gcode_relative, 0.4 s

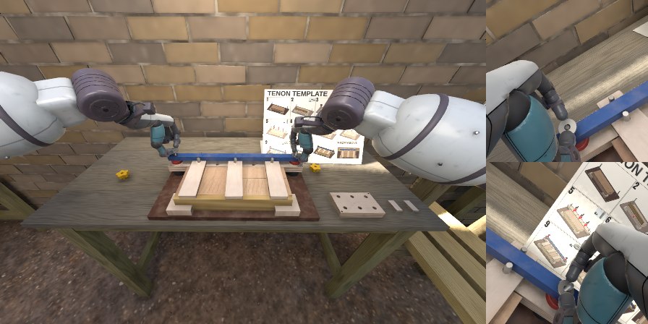R 766 -104 98, 4 1 -100, 97 24 4, 10, tips 25 36 133, 27 76 136, 9 56 81. L 701 329 115, 3 -14 -99, -100 -5 -3, 9, tips 25 -36 134, 26 -76 136, 9 -55 84. Camera 263 13 426, 79 12 -60, 15 -99 0

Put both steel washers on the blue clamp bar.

T1 G91 G1 X0.0 Y0.1 Z0.0 A0.0 B0.0 C0.0 S0.0
T2 G91 G1 X-0.1 Y0.0 Z-0.4 A-7.9 B0.6 C-0.1 S0.0
T2 M100 (thumb) -1.0 0.6 0.6
